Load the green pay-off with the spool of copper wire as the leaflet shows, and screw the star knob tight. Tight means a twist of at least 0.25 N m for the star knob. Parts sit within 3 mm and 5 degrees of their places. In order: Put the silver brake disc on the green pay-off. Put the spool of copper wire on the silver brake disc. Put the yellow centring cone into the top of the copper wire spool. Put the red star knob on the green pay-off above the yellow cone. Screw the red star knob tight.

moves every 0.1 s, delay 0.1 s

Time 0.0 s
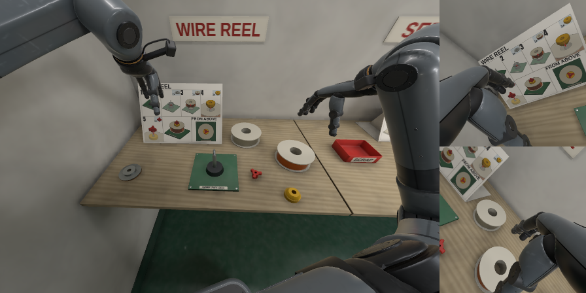C542 R576560345500600500473500596096t517487622i529606624m506607625r482607621e612583276 L452550358501600500528500404096t517513622i529394623m506393625r482393621e397524272

hold
Le499509503
Le500520509
L500500500e501528512
Le504532514
L501500500e506532513
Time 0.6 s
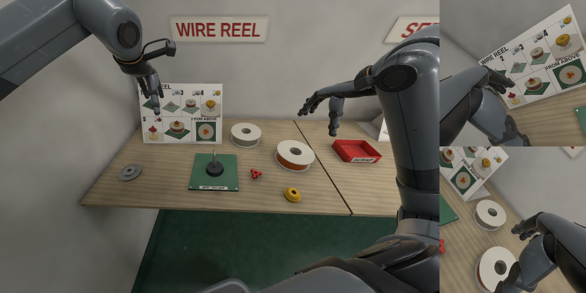C542 R576560345500600500473500596096t517487622i529606624m506607625r482607621e612583276 L452550358501600500528500404096t517513622i529394623m506393625r482393621e398535276

Le508530512
Le511530513
L500499500e513531512
Le515530511
Le518531511
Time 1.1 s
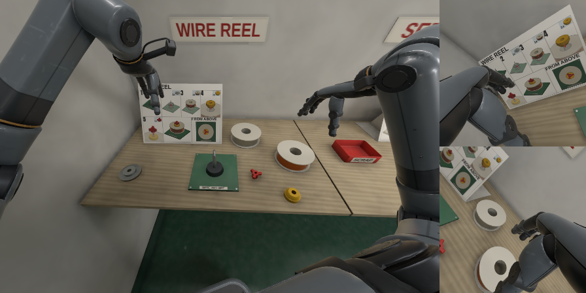C542 R576560345500600500473500596096t517487622i529606624m506607625r482607621e612584276 L452550358502600500528499404096t517513622i529394623m506393625r482393621e404552283

Le519526510
hold
hold
hold
hold
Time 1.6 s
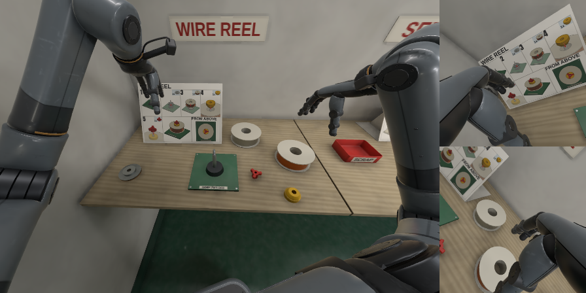C542 R576560345500600500473500596096t517487622i529606624m506607625r482607621e612583276 L452550358501600500528499404096t517513622i529394623m506393625r482393621e409558285

R500497500e500497500 L500497500e501500500
R500492500e500492500 L500491500e502494500
R500485500e500485499 L500485500e500486500
R500479499e500479500 L500479499e500480500
R500474499e501475502 L500474499e500476500
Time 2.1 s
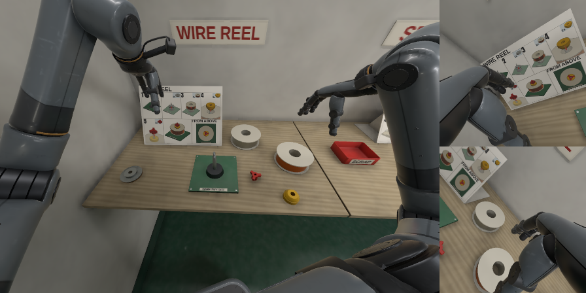C542 R576559345500600500473500596096t517487622i529606624m506607625r482607621e612583276 L452549358501600500528499404096t517513622i529394623m506393625r482393621e409558285

R500474499e501476503 L500474500e500476501
R500479500e500480501 L500479500e500480500
R499481500e499481500 L500481500e500482499
R499479500e500479500 L500479500e499479500
R500480500e500480500 L500480500501500500500e499480500
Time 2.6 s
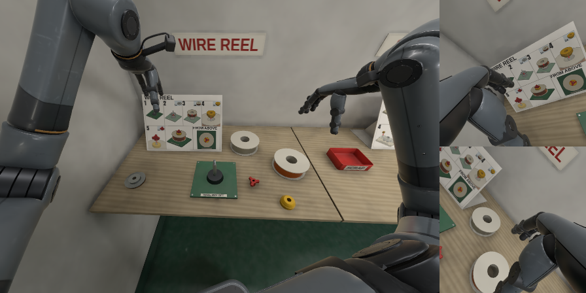C542 R576558345500600500473500596096t517487622i529606624m506607625r482607621e613582277 L452548358501600500528499404096t517513622i529394623m506393625r482393621e410557285

R500480500e500481500 L500481499e500481500
R500481500e500481499 L500481500e500481500
R500480500e500480499 L500480500e500480500
R500480499e500480499 L500480500e500479500
R500479499e500480500 L500479500e500479500
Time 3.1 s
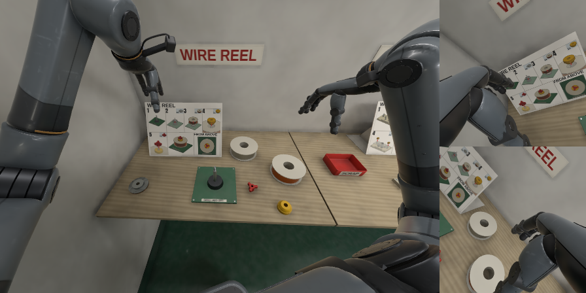C542 R576558345500600500473500596096t517487622i529606624m506607625r482607621e613582276 L452548358501600500528500404096t517513622i529394623m506393625r482393621e409558285

R500481500e500481499 L499481500e500481500
R500486500e499484497 L500486499e499485499
R499494500 L500493499
hold
hold
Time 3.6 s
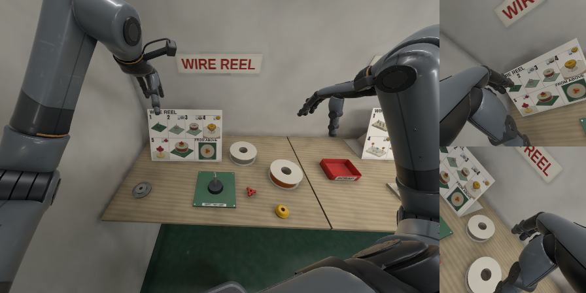C542 R576560345500600500473500596096t517487622i529606623m506607625r482607621e612583276 L452550358501600500528500404096t517513622i529394623m506393625r482393621e409559285

L500499501
hold
hold
Lm500503500
Lm500519498r501513502
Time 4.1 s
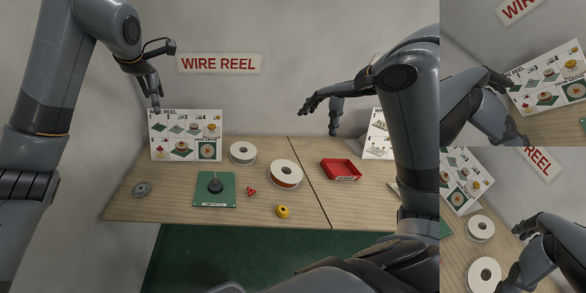C542 R576560345500600500473500596096t517487622i529606623m506607625r482607621e612583276 L452549358501600500528500404096t517513622i529394623m506395625r482393621e409559285

Lm500547484r504545493
Li500501500m500556461r505560469
Lm500540455r503548451
Lm500516468r501522455
Lr500505476
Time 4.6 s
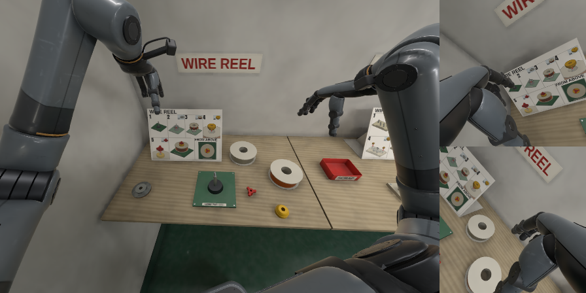C542 R576560345500600500473500596096t517487622i529606624m506607625r482607621e612583276 L452549358501600500528500404070t517513622i529395624m506456577r487460572e409559285

Lm500500496
Lr500500497
hold
Rr501487501
Rr503461495
Rr505440469
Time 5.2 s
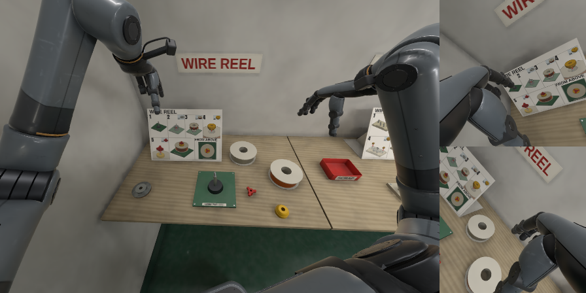C542 R576560345500600500473500596096t517487622i529606623m506607625r484590622e612583276 L452549358501600500528500404071t517513622i529395624m506456575r487460567e409559285

Rr504450452
Rr501476454
hold
hold
Rr500500497
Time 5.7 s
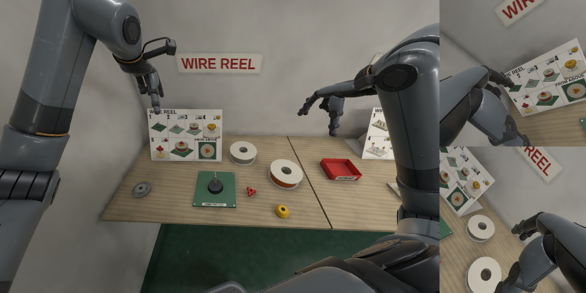C542 R576560345500600500473500596096t517487622i529606623m506607625r487541568e612583276 L452549358501600500528500404071t517513622i529395624m506456575r487460567e409559285

Le503503501
Le505505502
hold
hold
hold
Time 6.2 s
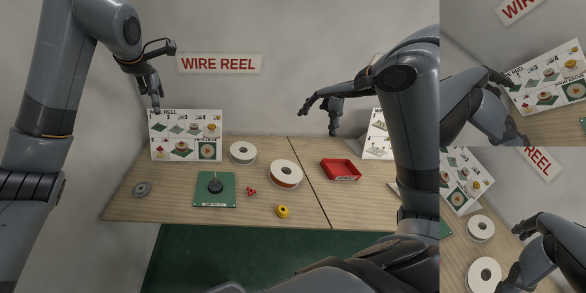C542 R576560345500600500473500596096t517487622i529606623m506607625r487541567e612583276 L452550358501600500528500404071t517513622i529395624m506456575r487460567e410560286

hold
R499504502498504502500t500504501i500497501m500496500e505495494 L495508498500499500500t500496501i499509501
R498509504496509503500t500509502i499491501m500491500e510489489 L490518497501498499500t500491502i499514502e485509489
R496515506494514505500t500510501i499489501m500488500e513484485 L485528496501498498500t500490501i499515497e476510482
R494518507492518506500t500512501i499488500m500488500e514479484 L481534494501497497500t500488500i499513492e471510477
R494522508490521507500t500512500i499489500m500488500e511479488 L478540493501496496500t500489495i500505495e467510472
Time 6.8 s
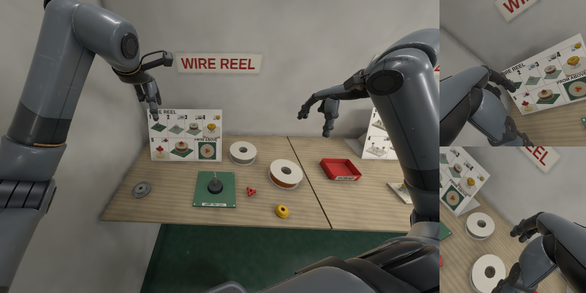C542 R574566347493599492491507599079t517499624i528594625m506595625r487541567e617576270 L446560357503600502531501405050t517501624i527414621m506456575r487460567e401564279

R494524509490523508500t500511500i499489500m500488500e506487495 L477543493501496496500t500489492i500502497e469512469
R494525510490523508500t500512500i499489500m500488500 L477544494501496496500t500490499i500507497m500500499r500500499
R494524510490523508500t500512500i499489500m500488500 L477544494502496496500t500503503i500502497m500501500r500499500
R495524510490523508500t500511500i499488500m500488500 L477544494502496496500t500501499m500501500r500500501
R495524509490523508500t500509500i499489500m500489500 L477544493502496496500t500498497i500500501m500500501r500500501e488526469
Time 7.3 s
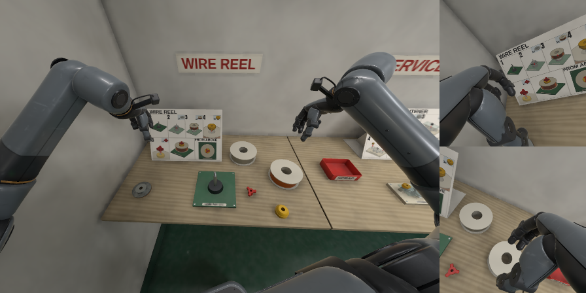C542 R570578352472594481530528591043t517517624i526576625m506575625r487541567e618572270 L434584353510599506538501408039t517493621i527418616m506457575r487460567e389574263

R494525508490523508500t500509500i499494500m500495500 L476544493501496496500t500488497i499509499m500500498r500500498e491525470
R494525508490524508500t500503500i500496500m500496500 L476544493501496496500t500499495i500499499m500499500r500500499e492522469
R494524509490524508500t500503500e499497505 L477543493502496496500t500499500i500502499m500500499r500500499e493519469
R494525509490523508500t500502499i500497499m500497499e501490504 L477543493502496497500t500506498i501494500m500500501r500500501e495517470
R494525508490523508500t500507498i500496499m500496499r500500498e500493504 L477544493502496497500t500503498e497516472
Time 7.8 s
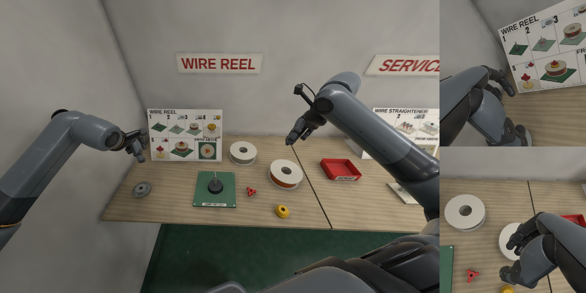C542 R566592357449584481559550564027t517524624i525568625m506568624r487541567e618570274 L421607350516598510545501411033t517488617i527421616m506456574r487460566e385586246

R495524508490523508500t500501500i500501500m500501500r500499500e497502506 L477544493502496496500e498515473
R494524508490523508500m500501501r500500501e495508507 L477544493502496496500e500514474
R494525508490523508500r500500501 L477544494502496496500e501512477
R493525508490523508500 L477544494502496497500e503512479
R494524507490523508500 L477543493502496497500e504512481
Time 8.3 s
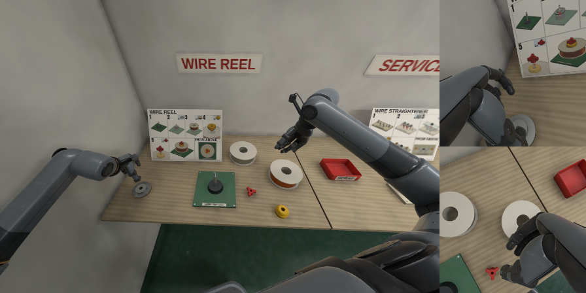C542 R563603361432573490568567528027t517525624i525568625m506568625r487540567e615574278 L410629348522597514551501414036t517490614i527417616m506456575r487460567e385593233

R495521506492520507500 L480537494502496497500e504510485
R496517505493516505500 L484530495501497497500e503508490
R497511503495511504500 L490521497501498498500
R497507502497507503500 L493513498
R499504501 L497506498500499500500
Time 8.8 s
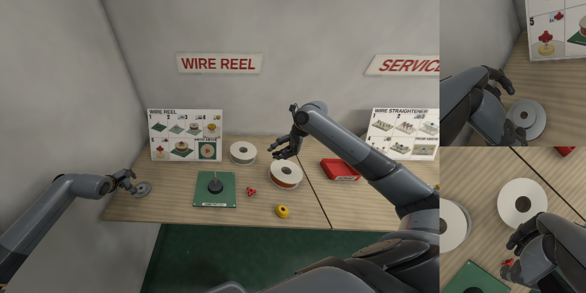C542 R560612364424564503564576499027t517525624i525568625m506568625r487540567e613579279 L402645345526595517556500417037t517490614i527417616m506456575r487460567e386596228

L499502499
hold
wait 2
L500499500
hold
L500498500
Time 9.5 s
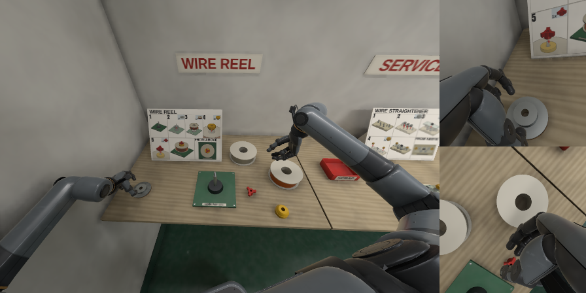C542 R560613365423564504564577497027t517525624i525568625m506568625r487540567e613579279 L401646345525595517556500417037t517490614i527417616m506456575r487460567e386597228

hold
hold
hold
L501506505
L502513509
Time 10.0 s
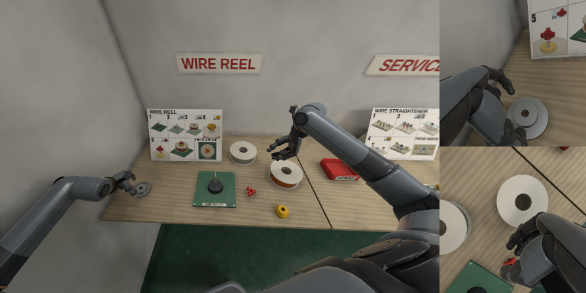C542 R560613365423564504564577497027t517525624i525568625m506568625r487540567e613579279 L401647347526595517556500417037t517490614i527417616m506456575r487460567e386597229

L502520511
L501525509
L501523505
L501518501
L500512499
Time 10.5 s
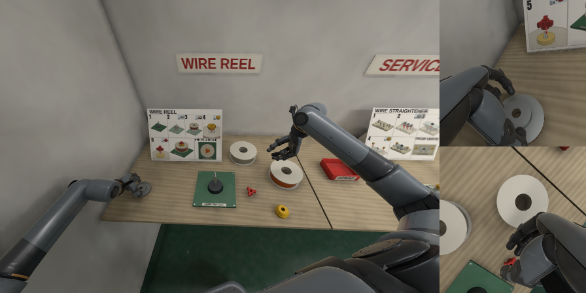C542 R560613365423564504564577497027t517525624i525568625m506568625r487540567e613579279 L402658350526595517556500417037t517490614i527417616m506456575r487460567e390600233

L500507499
hold
hold
L500503500
L500505500e504504499
Lt500501501
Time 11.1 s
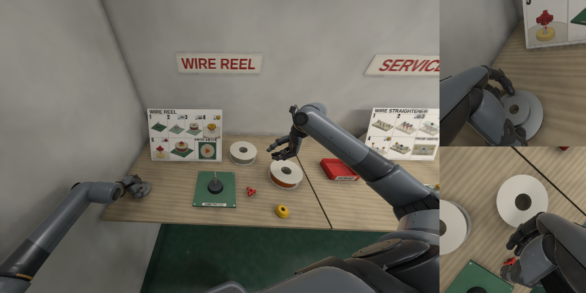C542 R560613365423564504564577497027t517525624i525568625m506568625r487540567e612579279 L402660350526595517556500417036t517490613i527417616m506456575r487460567e390601233

hold
hold
hold
L500505500t500497497i500503496
L500506500t500492494i500508493
Lt500488494i499512494
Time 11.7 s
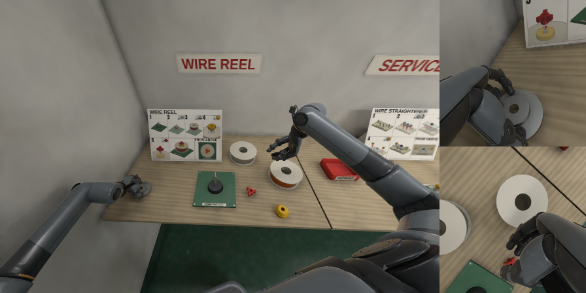C542 R560613365423564504564577497027t517525624i525568625m506568625r487540567e612579279 L402660350526595517556499417031t518487611i527421612m506456575r487460567e391602233

Lt499489497i500499501
Lt500500501i500502500
Lt501494501i500509498m500500497r500500498
Lt502489499i499517494r500500497
Lt502486498i499517494m500500497
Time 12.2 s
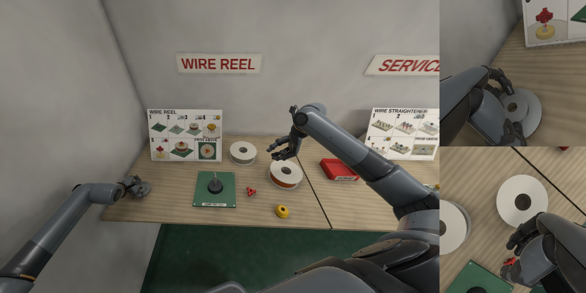C542 R560613365423564504564577497027t517525624i525568625m506568625r487540567e613579279 L402661350526595517556500417027t517483609i527423611m506456572r487460564e391602233

Lm500500497r500500497
Lm500500497r500500497
Lm500500497
L500499499m500500497r500500497
L500497499
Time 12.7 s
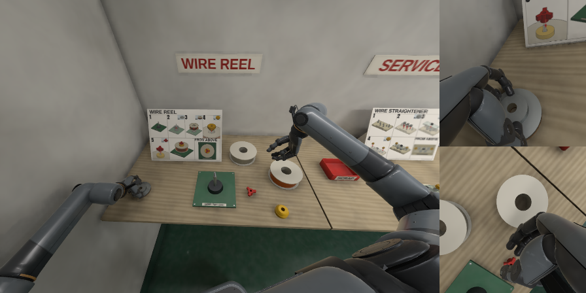C542 R560613365423564504564577497027t517525624i525568625m506568625r487540567e613579279 L402661349525595517556499417027t517483609i527423610m506456568r487460560e391602233

L499493500m500500497r500499497
L499489501
L500486500t502484494i499515493m500500497r500499498
L502481501
L507474501501503500500
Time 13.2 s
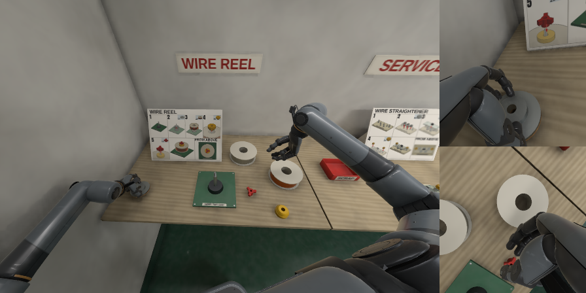C542 R560613365423564504564577497027t517525624i525568625m506568625r487540567e613579279 L402654349525595517556500417026t516482609i527424610m506456564r487458557e390600232

L515467501500506500500t503485495m500499499r500499499
L524463502500509500500e495493505
L532462503500512500500e497494509
L537463504500514500500e498493513
L539464505500514500500e499492516
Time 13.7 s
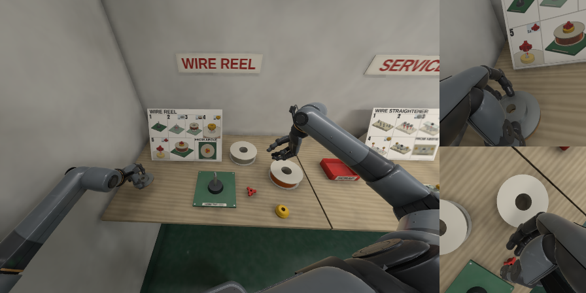C542 R560613365423564504564577497027t517525624i525568625m506568625r487540567e613579279 L416637351528595513541500409026t516482608i527424610m506455563r486457556e387596236

L542469505500515499500e502495518
L545475505500516499500e505497520
L548484505500516500500e509500522
L550490505500516500500e512502523
L551495505500516500500e514503524
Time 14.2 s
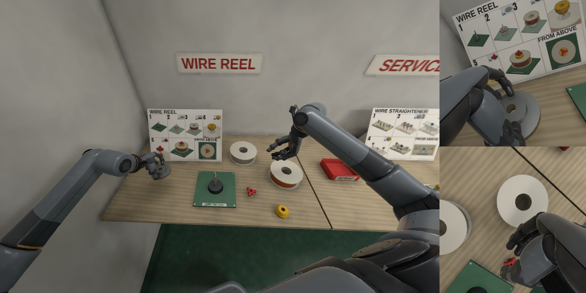C542 R560613365423564504564577497027t517525624i525568625m506568625r487540567e613579279 L443626353530595503510500400026t516482608i527424610m506455563r486457556e391595247

L551496505500515500500t505485496e516503525
L551497505500515500500e518502525
L550497505500515500500e520501525
L543498504500513500500
L535498503500511499500
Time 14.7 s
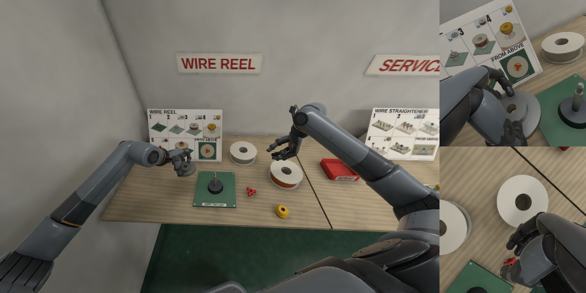C542 R560613365423564504564577497027t517525624i525568625m506568625r487540567e612579279 L467626355530595495485499401027t518483609i527424610m506455563r486457556e401596260

L524497502500507499500
L515497501501505500500
L506498500
L502498500
hold
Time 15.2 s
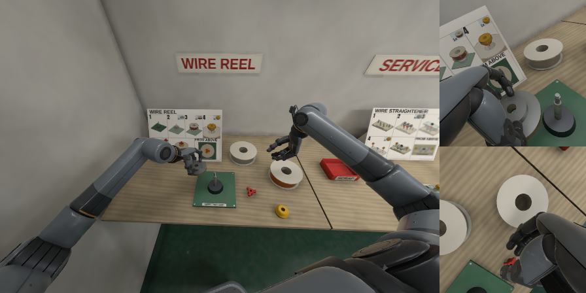C542 R560613365423564504564577497027t517525624i525568625m506568625r487540567e613579279 L475625356530595493477500403027t518483609i527424610m506455563r486457556e404595264

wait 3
L499499499
hold
L500499499
hold
hold
L507498498501500500500
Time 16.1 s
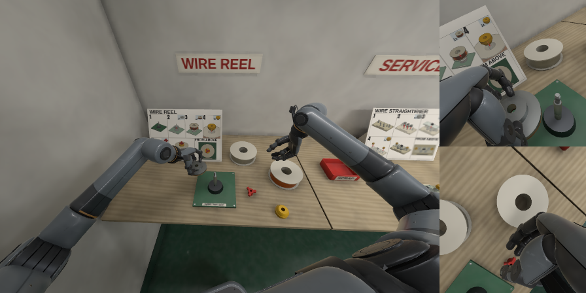C542 R560613365423564504564577497027t517525624i525568625m506568625r487540567e613579279 L475626356530595493477500403027t518483609i527424610m506455563r486457556e404596264

L515498496502500500500
L524498494503500500500
L530498493504500500500e511507503
L536498492506500501500e514509503
L537501491506500501500t502485496
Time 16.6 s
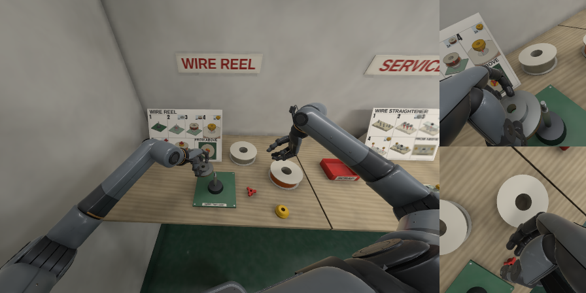C542 R560613365423564504564577497027t517525624i525568625m506568625r487540567e613579279 L488626353529596499477506403027t518483609i527424610m506455563r486457556e409598265

L526509494504500500500
L512516497502500500500
L503516499
L500510499e498499500
L499507499e495495502
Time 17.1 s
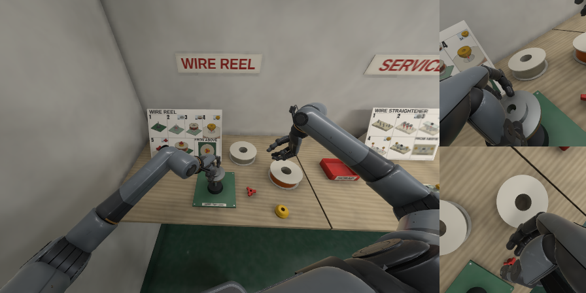C542 R560613365423564504564577497027t517525624i525568625m506568625r487540567e613579279 L495632352529596503477510403027t518483609i527424610m506455563r486457556e411600265

L499505499e495494502
L500505499e498497501
L500504500
L499505500
L500506500
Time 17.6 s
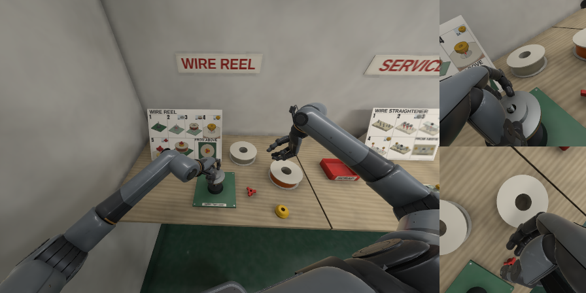C542 R560613365423564504564577497027t517525624i525568625m506568625r487540567e613579279 L495635352529596503477510403027t518483609i527424610m506455563r486457556e410599265

L500508500
L500509499
L500513499
L500516500
L500518500
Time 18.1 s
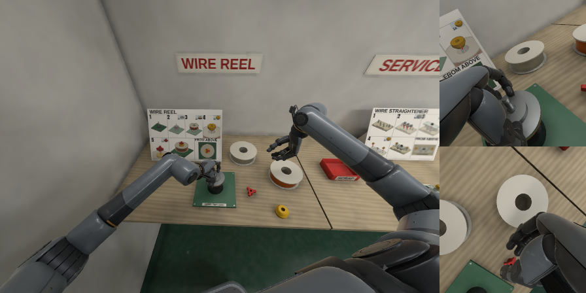C542 R560613365423564504564577497027t517525624i525568625m506568625r487540567e613579279 L495643352529596503477510403027t518483609i527424610m506455563r486457556e411601264

L500518499
L500517499
L500515499e499497503
L500511500e497495504
L499506500
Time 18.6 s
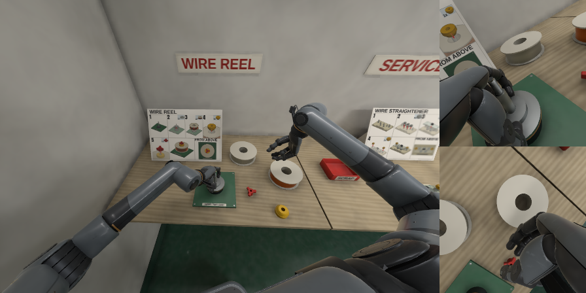C542 R560613365423564504564577497027t517525624i525568625m506568625r487540567e613579279 L495651352529596503477510403027t517483609i527425610m506455563r486457556e411601264

L500505499
hold
hold
hold
L500499500500500500500
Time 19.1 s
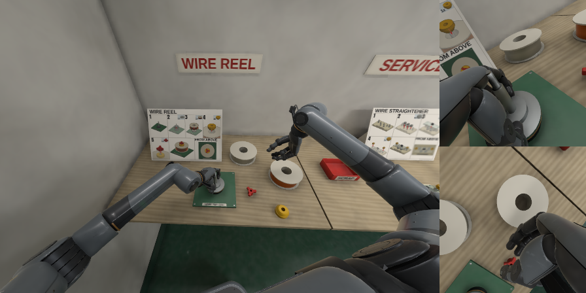C542 R560613365423564504564577497027t517525624i525568625m506568625r487540567e613579279 L495652352529596503477510403027t518483609i527424610m506455563r486457556e412601264

hold
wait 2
Lt501486497i499513495
Lt500494499i499506498
Lt500501500i500499500
hold
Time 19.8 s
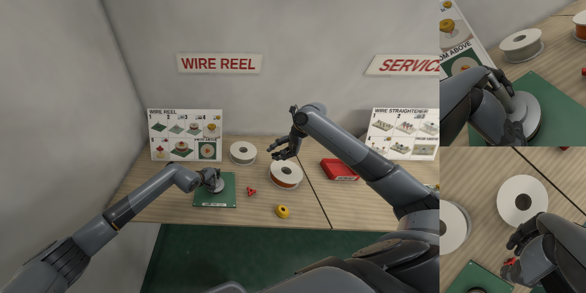C542 R560613365423564504564577497027t517525624i525568625m506568625r487540567e613579279 L495652352530595502478509403027t518483609i527425610m506455563r486457556e412601264

L500500499t500502500i500498500
Lt500503501i500497500
Lt500505504i500495504m500500501r500500501
Lt500509510i501490511m500501505r500501505
Li500494509m500502507r500503506
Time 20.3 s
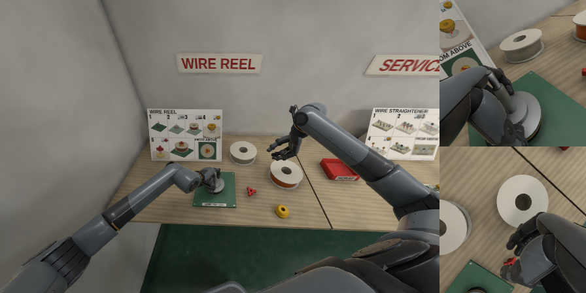C542 R560613365423564504564577497027t517525624i525568625m506568625r487540567e613579279 L495651352530595503478510403034t518487613i527417615m506456565r487458558e411601264

Lt499508508i500496506m500501507r500502507
Lt500509505m500500506r500501505
Lt500511503m500499505r500500504
L500510498t500512501
L499505498t500514501
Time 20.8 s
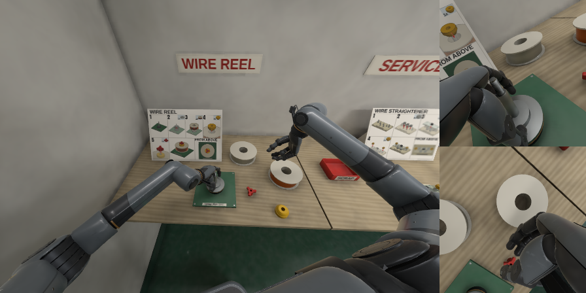C542 R560613365423564504564577497027t517525624i525568625m506568625r487540567e613579279 L495650353530595503477510403035t517486619i527413621m506456574r487460566e411600266

L498498498501500501500t500515501
L495485499t499514500
L491473501
L489463503t500497500
L489461502t500493500e490488503
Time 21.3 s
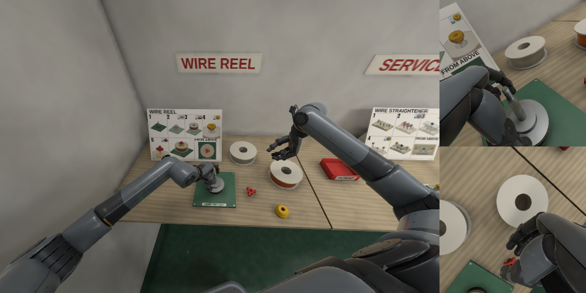C542 R560613365423564504564577497027t517525624i525568625m506568625r487540567e613579279 L492639353529596504477510403050t517501620i527413621m506456575r487460566e407596266

L491464502
L492471502
L494479502
L496486501
L498493500
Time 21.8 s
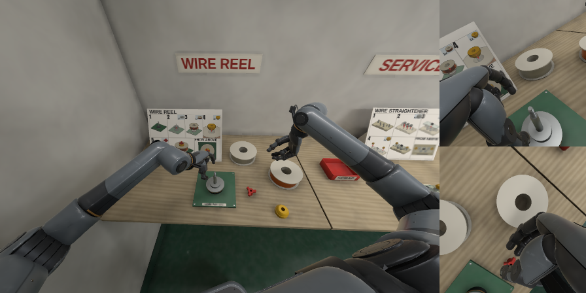C542 R560613365423564504564577497027t517525624i525568625m506568625r487540567e613579279 L488625353529596503477510403044t517495620i527413621m506456575r487460566e403591267

hold
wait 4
L500500501
hold
hold
hold
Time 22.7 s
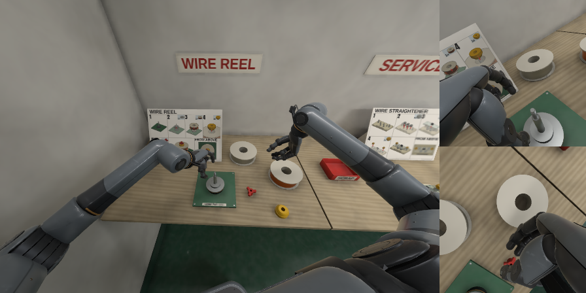C542 R560613365423564504564577497027t517525624i525568625m506568625r487540567e613579279 L488625354529596503477510403044t517495620i527413621m506456575r487460566e403591267

B501500498
B503500489
B505500473
R502501500 B509500456
L503500500 B512499443
B514499435
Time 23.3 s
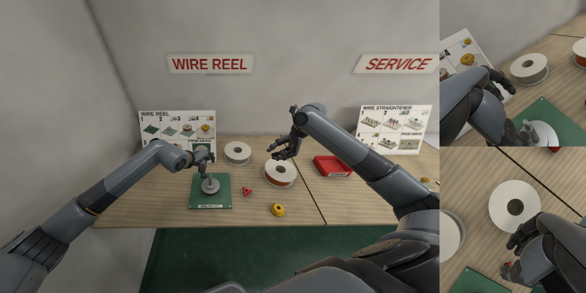C542 R560613365424564504564577497027t517525624i525568625m506568625r487540567e613579279 L488625354529596504477511403044t517495620i527413621m506456575r487460566e404591268

R501500500500501500500 L502501501 B515499430
B516499428
R500499499 B516499428
B515499432
B513499441
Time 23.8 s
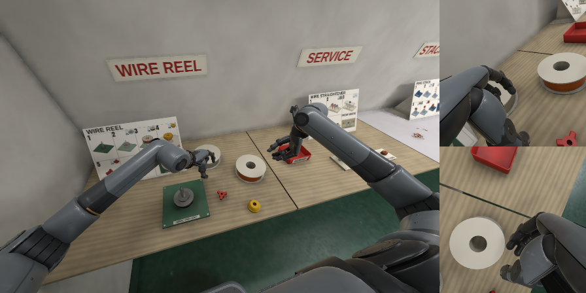C542 R561613364424564505564577497027t517525624i525568625m506568625r487540567e614579276 L488625354529596503477510403044t517495620i527413621m506456575r487460566e405591271

R500500500 B510499453
L499499499 B507499467
R498499499 B504500483
R497498499500499500500 L497499498
R497499500
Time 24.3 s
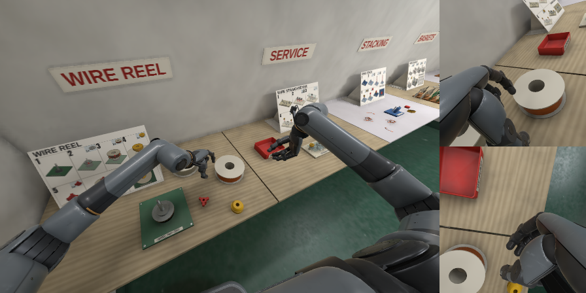C542 R560613365423564504564577497027t517525624i525568625m506568625r487540567e612579279 L488625354529596503477510403044t517495620i527413621m506456575r487460566e403591267

hold
hold
hold
hold
hold
